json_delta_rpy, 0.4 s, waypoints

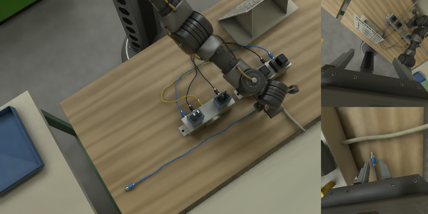R 658 -300 34, 7 14 -99, 88 -47 0, 28. L 457 1 571, 0 0 -100, 0 -100 0, 110. Base. Camera 535 -691 1111, -19 18 -96, 87 48 -8

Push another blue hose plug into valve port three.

{"right": {"position": {"x": -3.1, "y": 6.9, "z": -17.3}, "rotation": {"roll": 0.4, "pitch": -0.2, "yaw": -1.0}}, "left": {"position": {"x": -0.4, "y": 0.3, "z": 0.1}}}
